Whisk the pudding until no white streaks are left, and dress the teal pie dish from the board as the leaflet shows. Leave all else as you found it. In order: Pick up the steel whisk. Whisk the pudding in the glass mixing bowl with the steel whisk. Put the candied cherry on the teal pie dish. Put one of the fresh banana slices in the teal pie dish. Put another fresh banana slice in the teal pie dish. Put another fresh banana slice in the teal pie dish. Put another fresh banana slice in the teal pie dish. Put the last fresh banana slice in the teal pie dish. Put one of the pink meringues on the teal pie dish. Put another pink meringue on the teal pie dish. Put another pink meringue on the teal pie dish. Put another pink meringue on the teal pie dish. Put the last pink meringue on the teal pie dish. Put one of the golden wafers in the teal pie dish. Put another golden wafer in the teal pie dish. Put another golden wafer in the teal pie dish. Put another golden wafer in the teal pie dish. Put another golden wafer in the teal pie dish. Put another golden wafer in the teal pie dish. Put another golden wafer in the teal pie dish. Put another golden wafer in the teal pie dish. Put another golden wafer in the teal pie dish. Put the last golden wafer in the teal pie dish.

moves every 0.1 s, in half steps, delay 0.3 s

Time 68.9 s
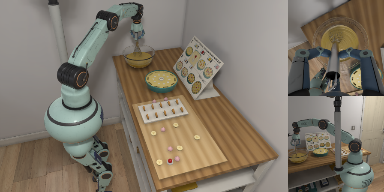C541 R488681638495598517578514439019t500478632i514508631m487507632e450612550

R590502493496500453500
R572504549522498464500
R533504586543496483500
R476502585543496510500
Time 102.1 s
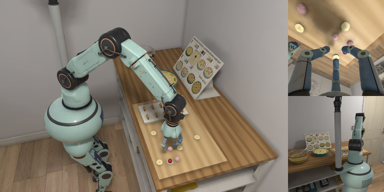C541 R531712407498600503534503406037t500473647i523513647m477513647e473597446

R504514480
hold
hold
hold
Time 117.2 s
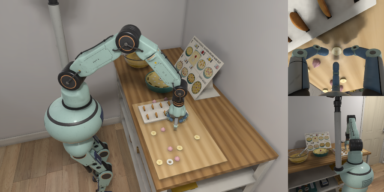C541 R546728457500600500575500434042t500471632i525514633m475514632e486604469

R501512502
R500512500
R502510499
R502510499
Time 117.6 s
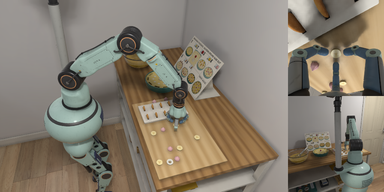C541 R547730457500600500575500434042t500471632i525514633m475514632e487605469

R500512500
R498512501
R500500500
hold
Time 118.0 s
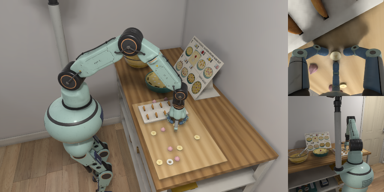C541 R547732457500600500575500434042t500471632i525514633m475514632e488607469

R500500500
hold
hold
hold
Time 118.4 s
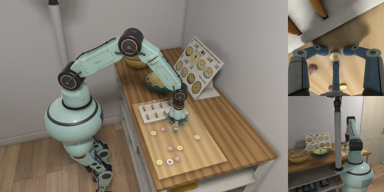C541 R547733457500600500575500434042t500471632i525514632m475514632e488607469

Rt500504500i497499500m503498500
Rt500505500i496498500m504498500
Ri496498500m504498500
Rt500503500i496497500m504498500
Rt500502500i496497500m504498500
Rt500502500i496497500m504498500
Rt500503500i496498500m504498500
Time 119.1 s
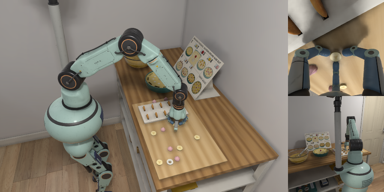C541 R547733458500600500575500434034t500476632i522513632m478513632e488607469

Rt500503500i500501500m500500501
Rt500500499i498499498m502499498
R500502500t500501498i496498497m504498497
hold
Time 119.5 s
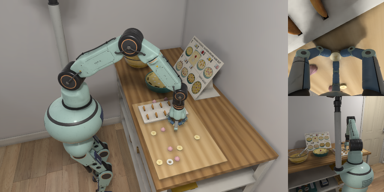C541 R547733458500600500575500434027t500478632i518510633m482511633e488607469

Ri496498499
Rt500502500m503498499
hold
hold
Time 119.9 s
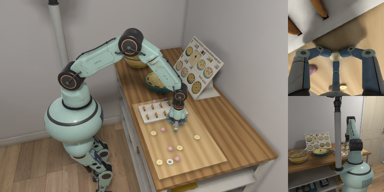C541 R547733458500600500575500434026t500478632i517510632m482510632e488607469

R500492500
R499482503
R497464509
R497448524
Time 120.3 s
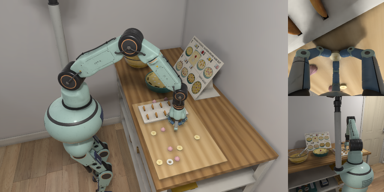C541 R547733458500600500575500434025t500478632i517509632m482510632e488607469

R494440550500502500500
R490440576
R488454598500502500500
R485468614
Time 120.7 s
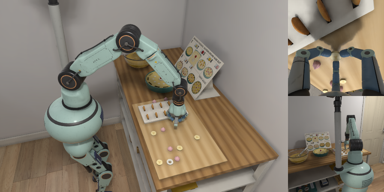C541 R547725460500600500575500434025t500478632i517509632m483510632e485602470

R486480617503502501500
R485486622
R485492620500504500500
R485494620
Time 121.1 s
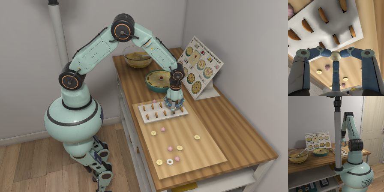C541 R544715480501600499574499433025t500478632i517509632m483510632e479594481

R485494620502502499500
R485494622503502501500
R485496620503502501500
R485498620502502499500
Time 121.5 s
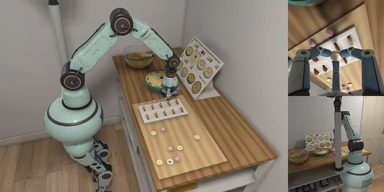C541 R540713507501600499573499431025t500478632i517509632m483510632e476593494

R485496622502504499500
R485496622
R485502622
R485508620502502499500t500502498i498497498m502498499
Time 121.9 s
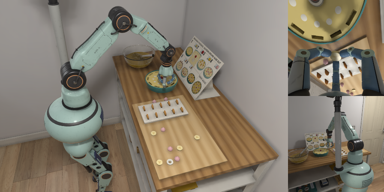C541 R536712533500600499572499430025t500478632i517509632m483510632e474595506

R485518614
R487524600501502502500
R491524574
R495520545502502499500
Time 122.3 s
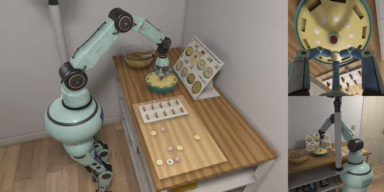C541 R533712560501600500570499429024t500479632i517509632m483510632e472601519

R498512520
R499504504t500502500i497499499
R500500500
hold
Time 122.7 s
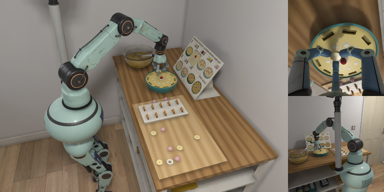C541 R530717577500600499569500428024t500479631i517508632m482509632e473610529

hold
R500504500
R502510499
R502512499
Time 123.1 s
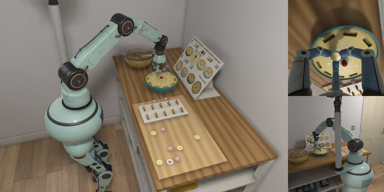C541 R530717578500600500569500428024t500479632i517508632m482509632e473610529

R502510499
R500510500
R500512500
R500512500
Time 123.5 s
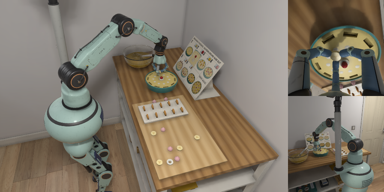C541 R530719578500600500569500428024t500479632i517509632m482509632e473611530

R500512500
R500512500
R500510500
R502510499
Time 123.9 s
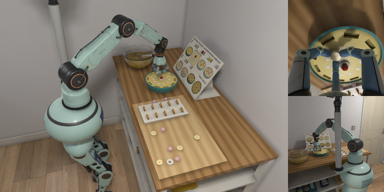C541 R530722578500600500569500428024t500479632i517509632m482509632e474613530

R502510499
R500512500
R500512500
R500500500
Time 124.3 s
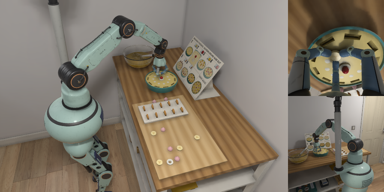C541 R531724578500600500569500428024t500479632i517509632m482509632e475614531

hold
hold
hold
hold
